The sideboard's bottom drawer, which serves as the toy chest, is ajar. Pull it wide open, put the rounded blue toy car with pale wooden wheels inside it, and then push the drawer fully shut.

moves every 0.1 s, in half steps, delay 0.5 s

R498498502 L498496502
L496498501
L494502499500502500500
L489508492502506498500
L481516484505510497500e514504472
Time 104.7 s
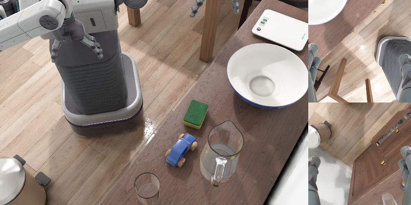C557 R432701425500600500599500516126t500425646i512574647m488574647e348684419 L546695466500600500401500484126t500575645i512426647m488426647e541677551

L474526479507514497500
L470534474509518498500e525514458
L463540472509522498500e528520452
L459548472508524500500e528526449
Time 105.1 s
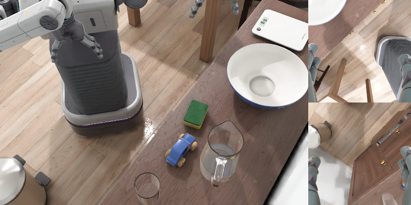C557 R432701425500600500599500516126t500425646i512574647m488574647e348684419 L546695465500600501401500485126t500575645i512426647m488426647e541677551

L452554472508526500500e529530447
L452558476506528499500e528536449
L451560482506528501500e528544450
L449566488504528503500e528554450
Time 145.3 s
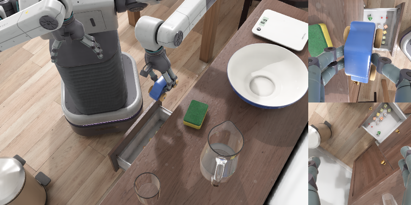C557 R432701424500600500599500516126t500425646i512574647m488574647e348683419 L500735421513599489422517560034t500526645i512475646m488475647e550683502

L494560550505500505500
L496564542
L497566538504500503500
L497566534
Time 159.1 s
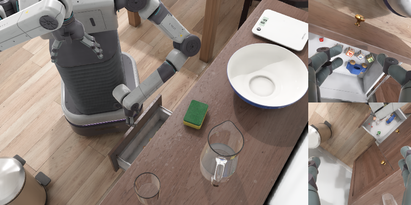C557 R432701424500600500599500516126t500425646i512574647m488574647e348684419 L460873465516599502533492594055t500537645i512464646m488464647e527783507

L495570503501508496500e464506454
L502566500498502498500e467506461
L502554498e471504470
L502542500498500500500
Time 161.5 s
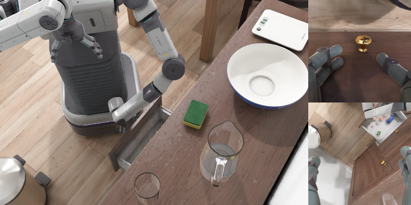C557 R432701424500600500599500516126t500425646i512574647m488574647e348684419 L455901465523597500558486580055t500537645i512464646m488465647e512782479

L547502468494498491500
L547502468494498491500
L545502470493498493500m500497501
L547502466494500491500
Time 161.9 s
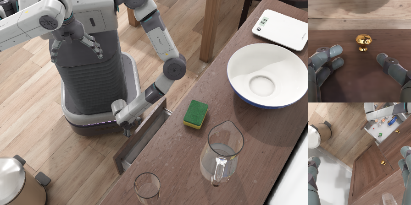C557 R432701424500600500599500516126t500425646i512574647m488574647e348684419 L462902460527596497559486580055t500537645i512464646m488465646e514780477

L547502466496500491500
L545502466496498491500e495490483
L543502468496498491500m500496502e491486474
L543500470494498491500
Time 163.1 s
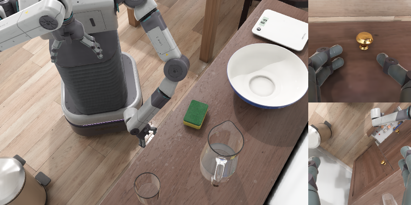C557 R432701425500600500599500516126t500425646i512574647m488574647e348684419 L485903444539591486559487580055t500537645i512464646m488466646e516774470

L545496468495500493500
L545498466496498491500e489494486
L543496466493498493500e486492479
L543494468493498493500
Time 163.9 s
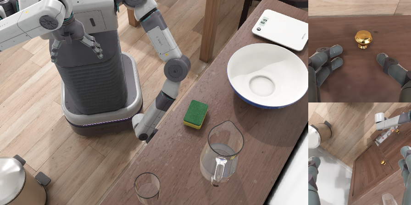C557 R432701425500600500599500516126t500425646i512574647m488574647e348683419 L500903433548586480559486580055t500537645i512464646m488465647e515771467

L536492472495498495500
L534490474495498495500
L529492477
L529492479497498495500m500496500
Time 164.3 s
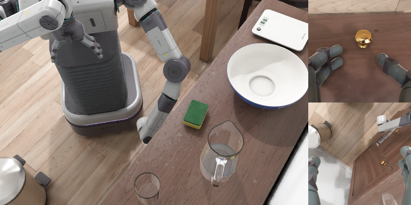C557 R432701424500600500599500516126t500425646i512574647m488574647e348684419 L507903428550584479559485580056t500537645i512464646m488464647e515771466

L524492482
L520492483496498497500
L517492485m500497500
L517492487m500497500
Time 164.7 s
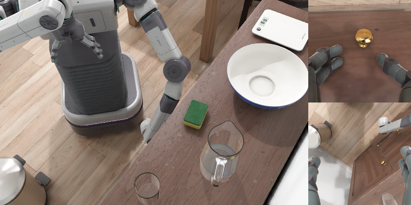C557 R432701424500600500599500516126t500425646i512574647m488574647e348683419 L512903424552582477559486580056t500537645i512464646m488464647e516770466

L515492487
L513494486m500498500
hold
L510492492
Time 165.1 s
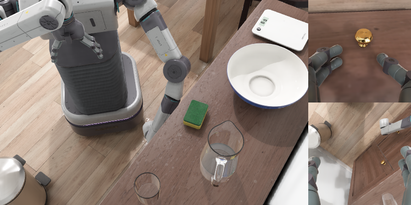C557 R432701424500600500599500516126t500425646i512574647m488574647e348683419 L516903422553582476559485580056t500537645i512464646m488463647e515770466

Lm500497501
hold
L507492493t500503500i500497500m500494501
L497490504t500509500i500491500m500487501
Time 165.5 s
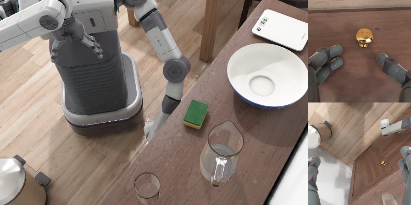C557 R432701425500600500599500516126t500425646i512574647m488574647e348684419 L517903421553582476559485580056t500537645i512464646m488464646e515770466

L483490515498498500500t500514500i500486500m500479500
L460492529500498502500t500517500i500482500m500474499
L443492540504498503500t500516500i500481500m500482499
L438492547503498505500t500519500i500483500m500486499
L437494549505498507500t500519500i500485500m500488500
L439496549507498507500t500513501i500486500m500493501
L438494545508498510500i500490500m500493501
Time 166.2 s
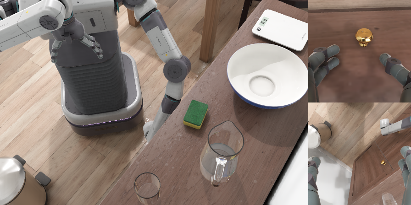C557 R432701424500600500599500516126t500425646i512574647m488574647e348683419 L515902422553581476558486580071t500544645i512458646m488454647e516770466

L437492543508498512500t500504500i500494500m500497500
L439492541509498514500m500498500
L445492540509498514500
L457494534510498512500
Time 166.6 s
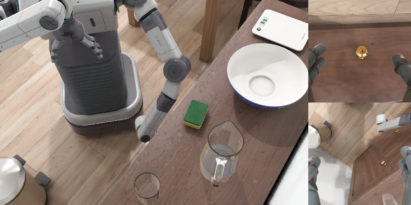C557 R432701424500600500599500516126t500425646i512574647m488574647e348684419 L503902431550584479558486580114t500566646i512436647m488433646e516770466

L466496526508498510500
L478496518507498507500
L490496510
L497496504
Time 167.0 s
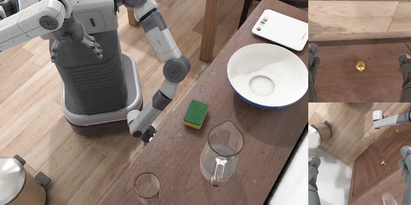C557 R432701424500600500599500516126t500425646i512574647m488574647e348684419 L489901440543589484558486580126t500574646i512426647m488426647e515771467

hold
hold
hold
hold
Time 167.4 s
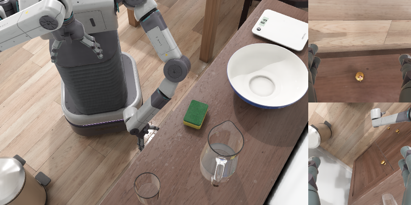C557 R432701424500600500599500516126t500425646i512574647m488574647e348684419 L481901446536593491558486580126t500575646i512426647m488426647e516771467

hold
hold
hold
hold
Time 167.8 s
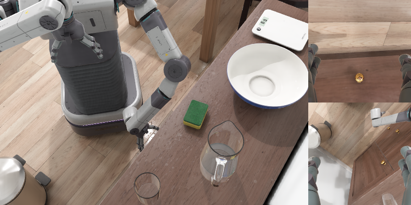C557 R432701424500600500599500516126t500425646i512574647m488574647e348684419 L481901446535593491558486580126t500575646i512426647m488426647e516771467

hold
hold
hold
hold
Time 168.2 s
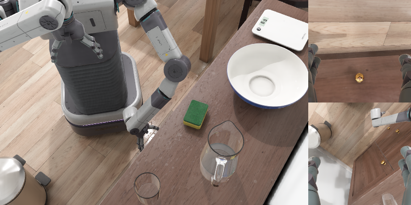C557 R432701424500600500599500516126t500425646i512574647m488574647e348684419 L481901446535593491558486580126t500575646i512426647m488426647e516771467

done
